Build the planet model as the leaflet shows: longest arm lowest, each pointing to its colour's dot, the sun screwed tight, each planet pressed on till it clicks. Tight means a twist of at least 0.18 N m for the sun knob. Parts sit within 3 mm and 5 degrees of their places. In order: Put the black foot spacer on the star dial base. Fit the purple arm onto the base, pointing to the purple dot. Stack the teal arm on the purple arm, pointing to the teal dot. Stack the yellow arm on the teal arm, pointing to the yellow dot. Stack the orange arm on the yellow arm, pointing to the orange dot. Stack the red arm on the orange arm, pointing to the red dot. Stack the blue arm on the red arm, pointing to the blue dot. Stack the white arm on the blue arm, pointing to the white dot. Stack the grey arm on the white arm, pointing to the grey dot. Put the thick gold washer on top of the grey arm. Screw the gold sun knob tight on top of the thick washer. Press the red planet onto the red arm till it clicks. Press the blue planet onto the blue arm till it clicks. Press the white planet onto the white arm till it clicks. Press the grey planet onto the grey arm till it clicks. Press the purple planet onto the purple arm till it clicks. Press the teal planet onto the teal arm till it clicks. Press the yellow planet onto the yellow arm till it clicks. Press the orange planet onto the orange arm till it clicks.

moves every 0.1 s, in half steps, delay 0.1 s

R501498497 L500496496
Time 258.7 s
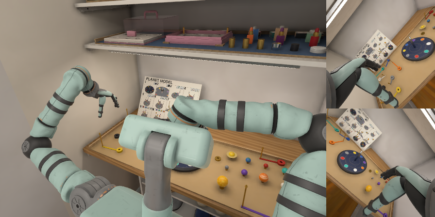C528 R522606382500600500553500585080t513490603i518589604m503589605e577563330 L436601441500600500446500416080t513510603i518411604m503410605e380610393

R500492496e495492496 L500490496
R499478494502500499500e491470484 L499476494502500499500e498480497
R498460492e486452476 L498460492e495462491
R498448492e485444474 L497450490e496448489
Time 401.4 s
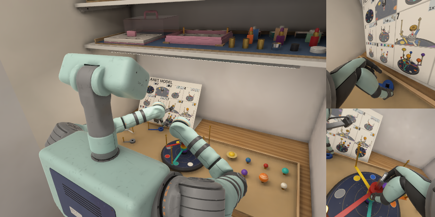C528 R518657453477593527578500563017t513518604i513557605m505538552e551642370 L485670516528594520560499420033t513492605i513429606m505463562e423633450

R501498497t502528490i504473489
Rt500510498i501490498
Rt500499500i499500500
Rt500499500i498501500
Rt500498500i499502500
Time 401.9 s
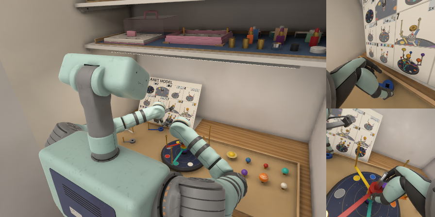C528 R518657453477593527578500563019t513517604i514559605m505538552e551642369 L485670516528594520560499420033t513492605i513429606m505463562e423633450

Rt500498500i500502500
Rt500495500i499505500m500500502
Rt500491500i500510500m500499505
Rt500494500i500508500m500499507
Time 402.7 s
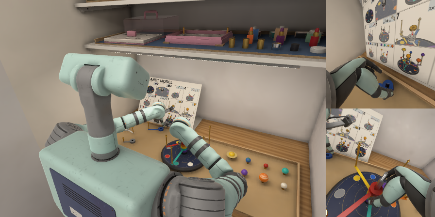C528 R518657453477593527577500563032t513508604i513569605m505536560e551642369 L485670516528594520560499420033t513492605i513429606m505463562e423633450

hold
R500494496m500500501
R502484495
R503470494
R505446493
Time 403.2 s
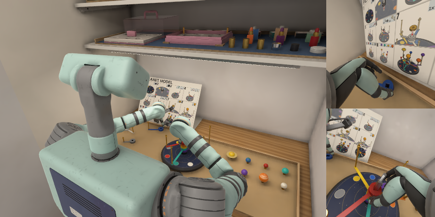C528 R518655453477593527577500563031t513509604i513569605m505536562e551642370 L485670516528594520560499420033t513492605i513429606m505463562e423633450

R504426491
R502428492
R502440495e502474520
R500456496
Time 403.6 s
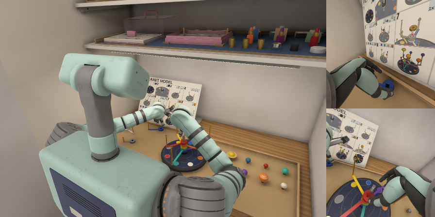C528 R519641452477593527577500563031t513509604i513569605m505536562e551638373 L485670516528594520560499420033t513492605i513429606m505463562e423633450

R501472497
R501486497
hold
R500496496
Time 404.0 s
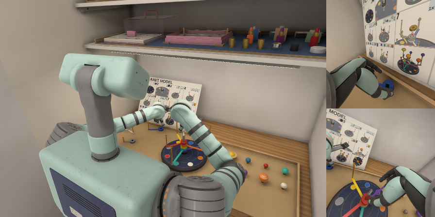C528 R519637452477593527577500563031t513509604i513569605m505536562e551635375 L485670516528594520560499420033t513492605i513429606m505463562e423633450

hold
R503496496t500501500
R510494494500496500500t500506500i500495500m500500499
R523492487499492498500t500501500i500500499m500500501 L501498497
R543490478498484497500i500500499m500500501 L501500497
R562488472497478495500i500502500m500500501 L500502496
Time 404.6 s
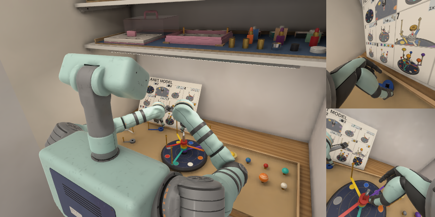C528 R522636451477594526575500566027t513512604i513567605m505536562e553635374 L485670516528594520560499420033t513492605i513429606m505463562e423633450

R569490471494474494500 L500502496
R565492473494472494500 L500502496
R558494477496474493500 L500504496
R554494481496474493500 L499504498
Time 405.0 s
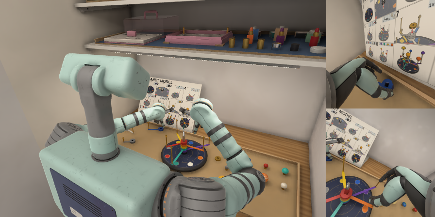C528 R536635445477595519561500579030t513510604i513569605m505536563e564634365 L485671516528594520560499420033t513492605i513429606m505463562e423634450

R549494484496474493500 L499502498
R543496487495474491500 L498502497
R536496494495474491500 L498502497
R530498497496474493500 L499502498
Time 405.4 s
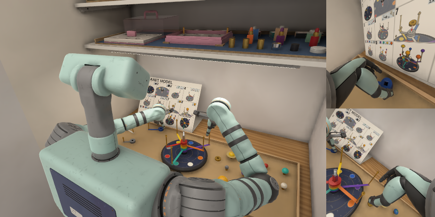C528 R547634442480597511544499590030t513510604i513569605m505536563e570633358 L485673516528594520560499420033t513492605i513429606m505463562e423634450

R527504499498474492500 L499504498
R525510500499474489500 L498504497
R522518502497474490500 L498502497
R521522504498474492500 L499502498
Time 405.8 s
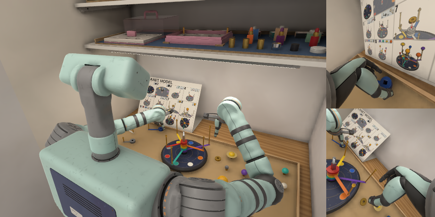C528 R554636442485599505525499597030t513510604i513569605m505536563e571632356 L485674516528594520560499420033t513492605i513429606m505463562e423635450

R521530504500474491500 L499504498
R518540504500476488500e486522496 L498502497
R513552502500480488500e482528496 L498502497
R506564503500484488500e482532492 L499502498
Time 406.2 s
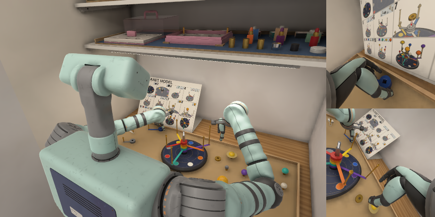C528 R559643443491600501505499600030t513510604i513569605m505536563e570635355 L485676516528594520560499420033t513492605i513429606m505463562e423635449

R502570503500490491500e481534490 L499504498
R499570503501494493500 L501502497
R498562501502496495500 L500502496501498502500
R497550499500498496500 L498502497
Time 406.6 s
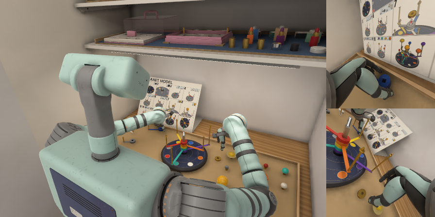C528 R560659444498600500496499600030t513510604i513569605m505536563e566642353 L485677516528594520560499420033t513492605i513429606m505463562e423635449

R496534500
R497520499 L498498497
R499506498
hold
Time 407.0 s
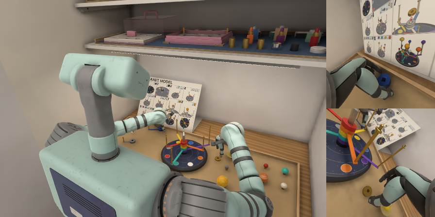C528 R559668445500600500495500600030t513510604i513569605m505536563e564646351 L485678515527594521561500421033t513492605i513429606m505463562e424636449

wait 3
L501496497
R501498497
hold
hold
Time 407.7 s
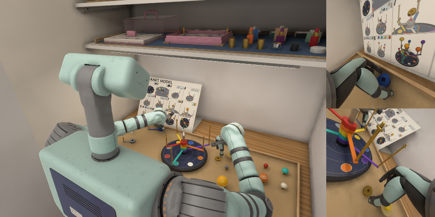C528 R560668445500600500495500600030t513510604i513569605m505536563e564646351 L485678515527594521561500421033t513492605i513429606m505463562e424636449

hold
Lt500495500i500504500
hold
Li500504500
Lt500496500i500505500
Lt500496500i500505500
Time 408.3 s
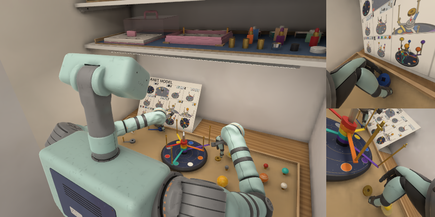C528 R560668445500600500495500600030t513510604i513569605m505536563e564646351 L486678515527594521561500421028t513488605i513433606m505463562e424636449

Lt500496500i500506500
Lt500496500i500506500
Lt500496500i500501500
Lt500496500
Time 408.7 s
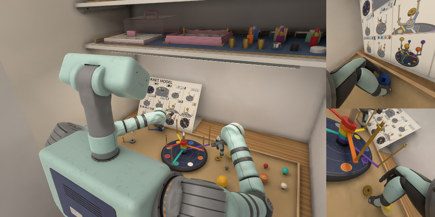C528 R560668445500600500495500600030t513510604i513569605m505536563e564646351 L485678515527594521561500421021t513484605i513439606m505463562e424636449

Lt500494499i501509498
Lt501481495i503524493m500500498
Lt503469488i505535485m500500497
Lt504465485i506536482
Lt504464484m500500497
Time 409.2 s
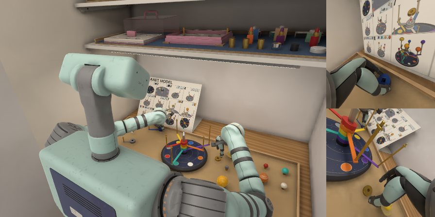C528 R560668445500600500495500600030t513510604i513569605m505536563e564646351 L486678515527594521561500421017t513482604i513442605m506463561e424636449

Lt504464485m500500497
Li506536482
Lm500500497
hold
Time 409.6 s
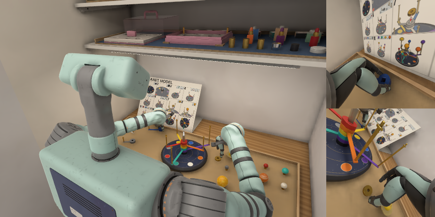C528 R560668445500600500495500600030t513510604i513569605m505536563e564646351 L486678515527594521561500421016t513482604i513442605m506463557e424636449

hold
Lm500500498
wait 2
L499484498m500499498
L498468497
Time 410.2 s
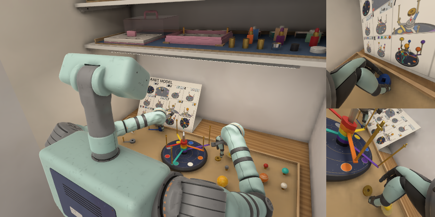C528 R560668445500600500495500600030t513510604i513569605m505536563e564646351 L486678515527594521561500421016t513482604i513442605m506463554e424636449

L501446493500504500500
L503426489500508500500
L505418484500514500500e487476514
L509418479500520500500e485474515
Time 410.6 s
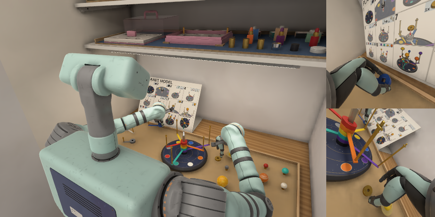C528 R560668445500600500495500600030t513510604i513569605m505536563e564646351 L486667514527594520559500419017t513482604i513442605m506462552e422634450

L510422474500524500500e486478512
L511428471500526500500e485480511
L513434470500528500500
L514442467498528501500
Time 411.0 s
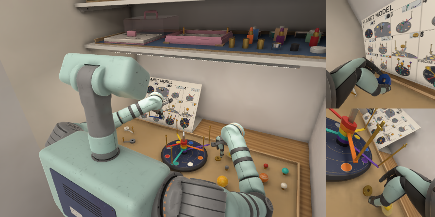C528 R560668445500600500495500600030t513510604i513569605m505536563e564646351 L488651509531594515544500410017t513482604i513442605m506462552e418629453

L514450467498528501500
R499496498 L514454467500528500500
L515458469500528500500
L513464470500528500500
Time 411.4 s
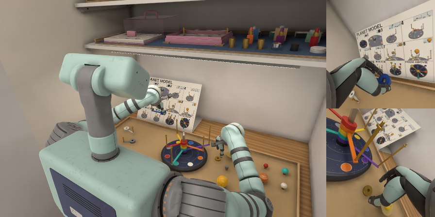C528 R560668445500600500495500600030t513510604i513569605m505536563e564646351 L492640502533594508523500403017t513482604i513442605m506462552e416626454

L512468468500528500500
L514472467498528501500
L515478469498530501500
L515484469500528500500
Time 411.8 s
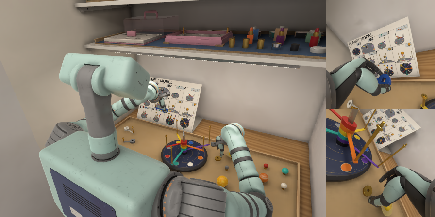C528 R560668445500600500495500600030t513510604i513569605m505536563e564646351 L495633495533594501502500400017t513482604i513442605m506462552e414624455

L515490469500528500500
L515494469500528500500
L515496469500528500500
L515496469500528500500
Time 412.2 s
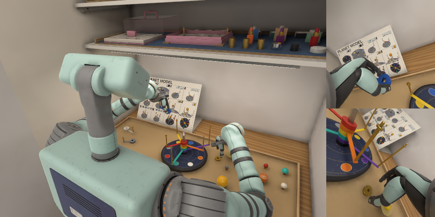C528 R560668445500600500495500600030t513510604i513569605m505536563e564646351 L498631489532595494480501402017t513482604i513442605m506462552e413624455

L515498469500528500500
L514498467500528500500
L515496469500528500500
L515496469500528500500
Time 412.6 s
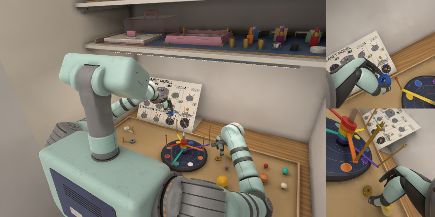C528 R560668445500600500495500600030t513510604i513569605m505536563e564646351 L502632482530595488459501409017t513482604i513442605m506462552e413625455

L515496469500528500500
L516496468500528500500
L515496469500528500500
L515496469500528500500
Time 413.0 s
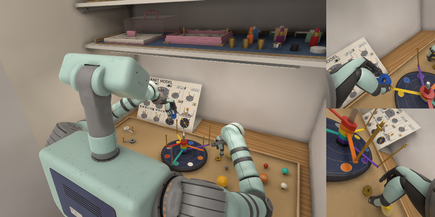C528 R560668445500600500495500600030t513510604i513569605m505536563e564646351 L506632475526595482440501420017t513482604i513442605m506462552e415626454

L515496469498528501500
L514496467498530501500
L514496467500528500500
L515496469500528500500t505464484i506535483
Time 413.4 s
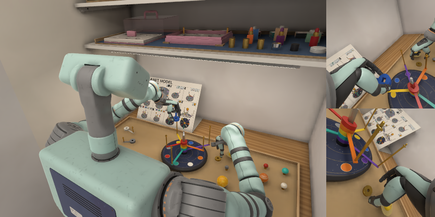C528 R560668445500600500495500600030t513510604i513569605m505536563e564646351 L509632468521595476424500435017t513482604i513442605m506462552e417626454

L515496469500528500500
L515496469499528498500
L516502468500528500500
L515508469500528500500
